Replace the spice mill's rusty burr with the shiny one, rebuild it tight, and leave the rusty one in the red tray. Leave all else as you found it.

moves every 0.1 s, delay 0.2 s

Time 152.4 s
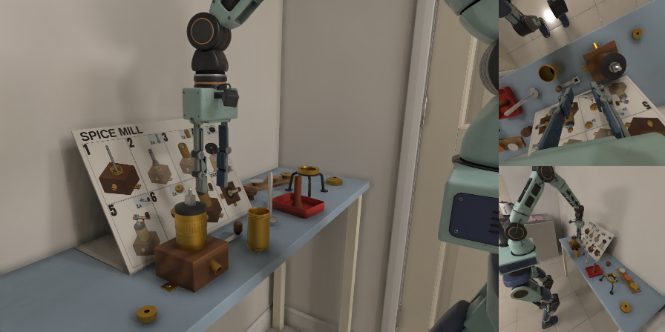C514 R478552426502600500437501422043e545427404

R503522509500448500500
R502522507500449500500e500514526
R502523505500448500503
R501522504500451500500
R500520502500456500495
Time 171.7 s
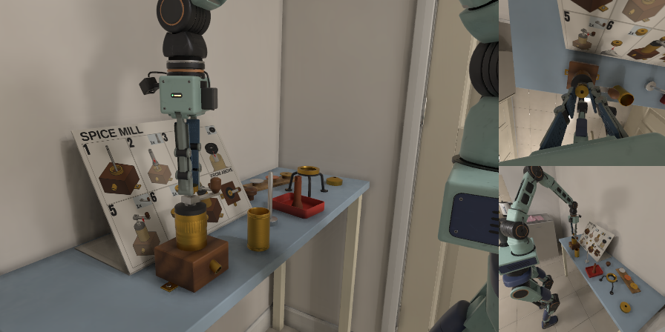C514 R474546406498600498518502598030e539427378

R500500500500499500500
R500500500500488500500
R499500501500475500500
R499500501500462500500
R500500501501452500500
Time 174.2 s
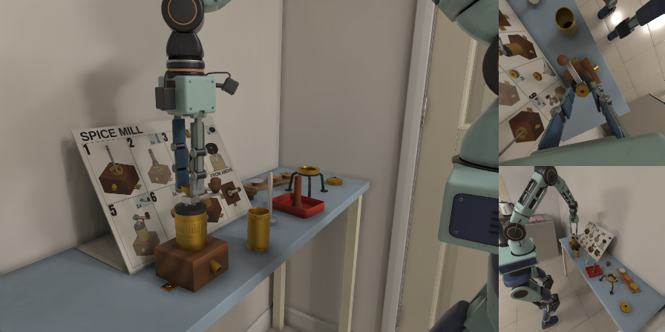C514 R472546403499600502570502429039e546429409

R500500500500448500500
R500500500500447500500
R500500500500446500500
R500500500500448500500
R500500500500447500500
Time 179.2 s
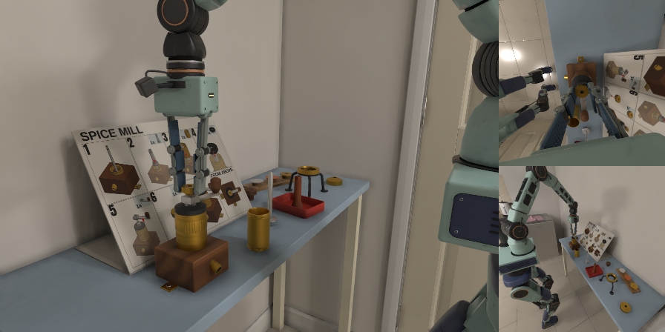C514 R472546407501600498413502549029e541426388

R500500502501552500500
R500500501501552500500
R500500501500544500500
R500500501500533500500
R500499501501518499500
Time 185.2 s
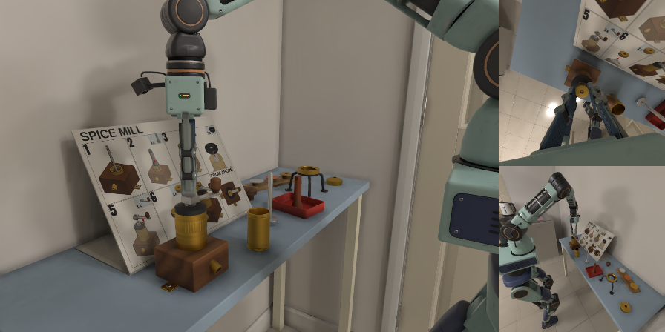C514 R474546406498600498494502600028e548443433

R500500500500548500500
R500500500500553500500
R500500500500554500500
R500500500500553500500
R500500500500553500500e498492486
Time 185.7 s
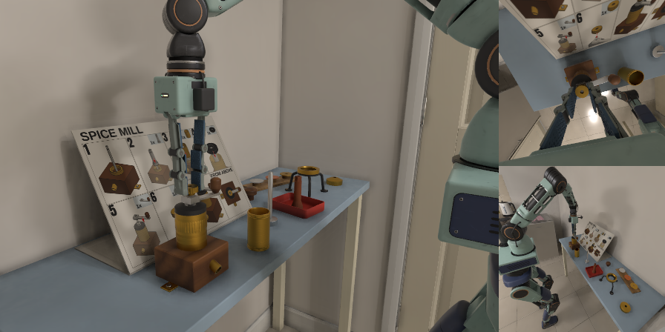C514 R475546405497600500569502573028e547437426

R499500500500553500500
R499500500500552500500
R499500500500552500500
R499500500500553500500
R499500500500553500500
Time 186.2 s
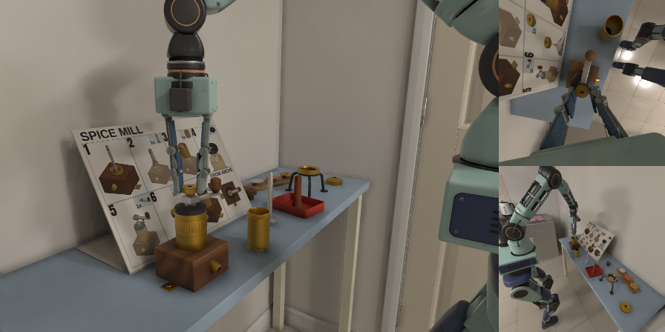C514 R473546403498600502598502480028e546432417

R499500500500552500500
R499500500500553500500
R498500500500553500500
R498500500500553500500
R498500500500553500500
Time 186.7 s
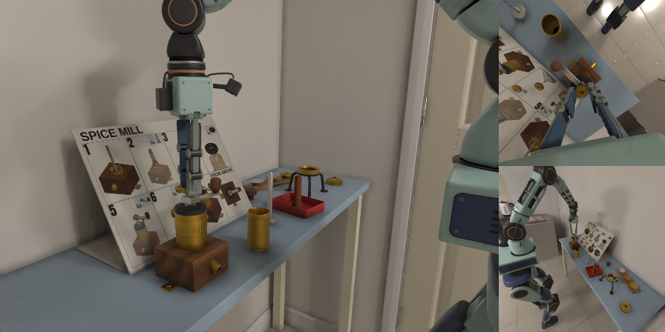C514 R471546403500600502535502406028e545428408

R498500501500553500500
R498500501500553500500
R498499501501553501500
R499499501501553501500
R499499501500553501500
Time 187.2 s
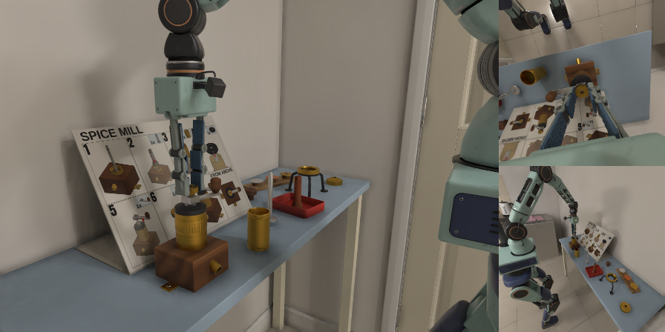C514 R470546405503600500438502421028e543427399

R499500502500553500500
R499500502501553500500
R499500502501554500500e498500488
R499500502501553500500
R500500502500553500500
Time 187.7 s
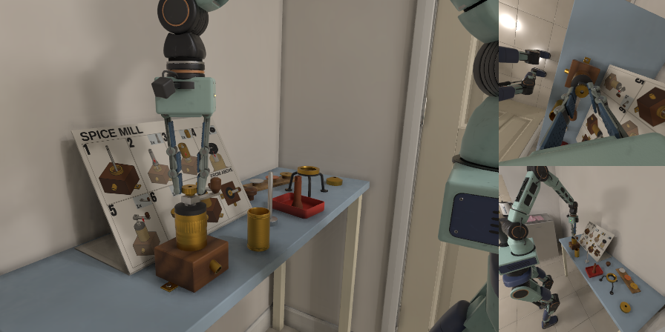C514 R471546407501600498401502511028e542426391

R500500502500553500500
R500499501501553500500
R500499501501553499500
R500499501500552499500
R500499501500544500500
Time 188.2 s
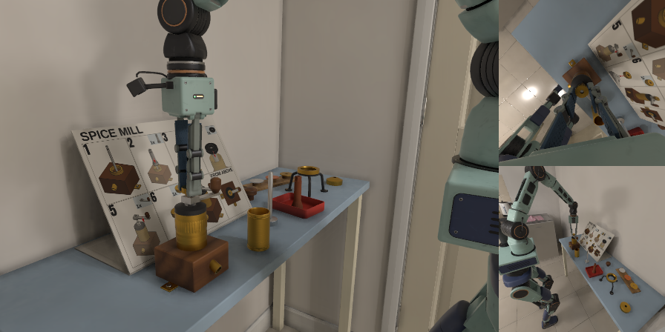C514 R473546407499600498457502590028e541426383

R500499501501532500500
R500499501501518500500
R500499501500506500500
hold
hold
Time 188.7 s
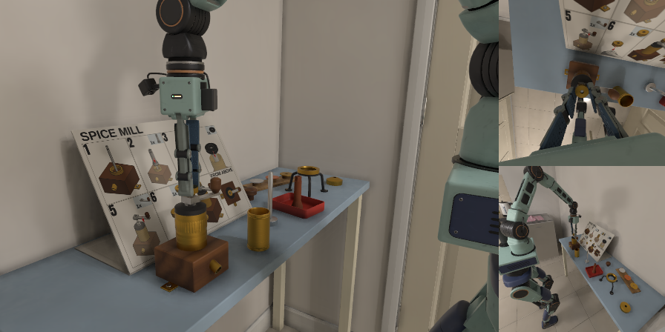C514 R474546406498600498517502599028e539428377

R500499501500500500515
R500499501500500500511
hold
hold
R500501499501494500500
R500501499501482500500
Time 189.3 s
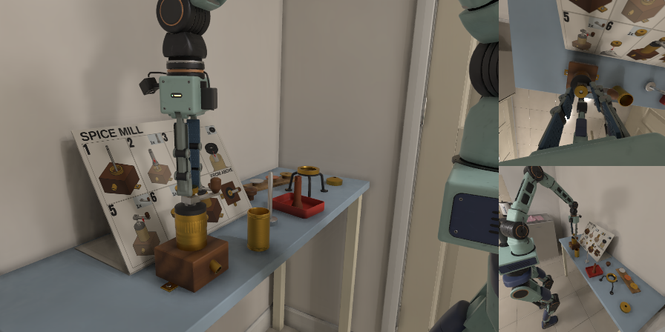C514 R474546406498600498518502598040e539428378

R500501499500469500500
R500500501500457500500
R500500501500449500500
R500500500500448500500
R500500500500447500500
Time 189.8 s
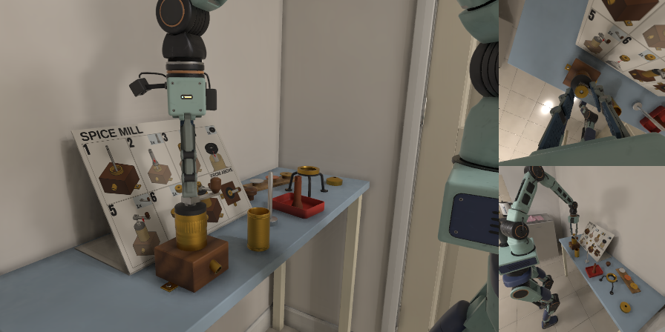C514 R474546407499600499473501596040e540427381

R500500500500448500500
R500501500500447499500
R500501500500447499500
R500500500500447500500
R501499500500447500500e504500518
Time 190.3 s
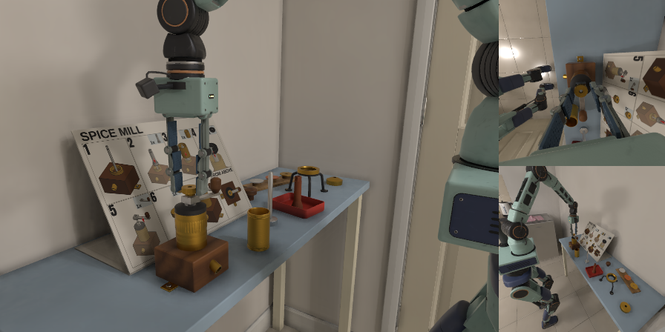C514 R471546407501600499404501528040e541426388

R501500500500448500500
R500500500499448500500
R500500500500447499500
R500500500500447500500
R500501500500447500500
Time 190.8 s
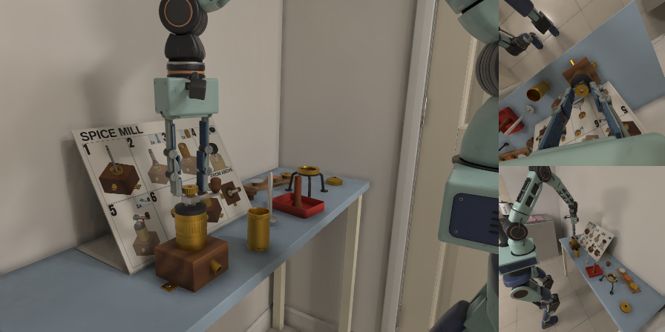C514 R470546405502600500426501433040e543427397

R500500501500447500500
R500500500500448500500
R500500500500447500500
R500500500500447500500
R500500500500448500500
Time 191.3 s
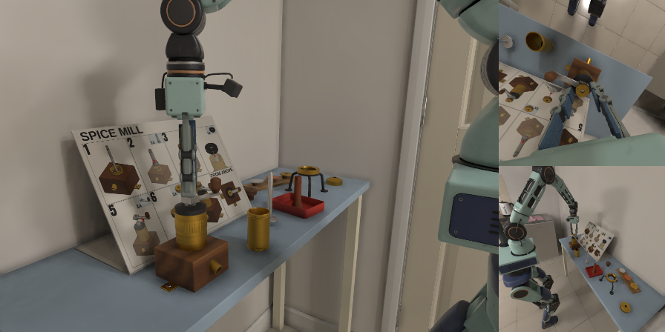C514 R470546403500600502517502401040e545428405

R500500500500447500500
R500500499500447500500
R500500500500448500500e502508519
R500500500500447500500
R500500500500446500500
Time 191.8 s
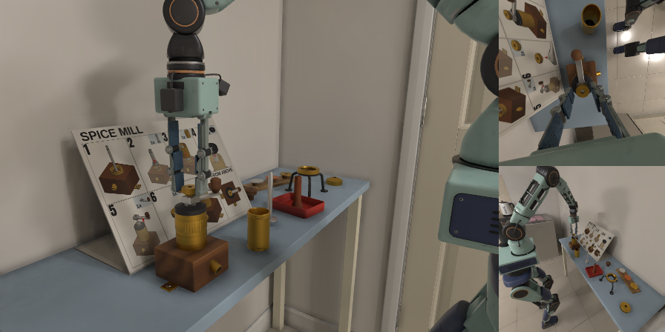C514 R473546403498600502593502463040e546431414

R500500500501447500500
R500500500500448500500
R500501500500447500500
R499501500500447500500
R500500499500447500500e501514519
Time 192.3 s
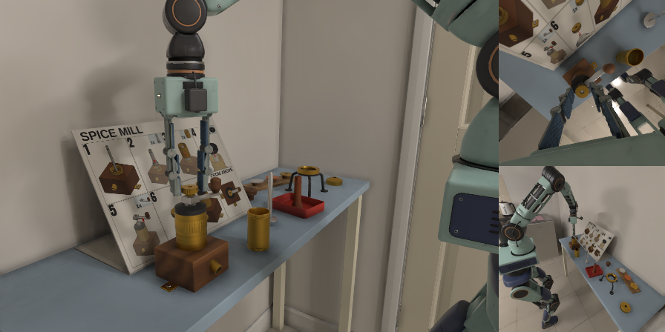C514 R475546404498600500581502559040e547436423

R500500500500452500500
R501500501500461500500
R500500500500474500500
R500500499500488500500
hold
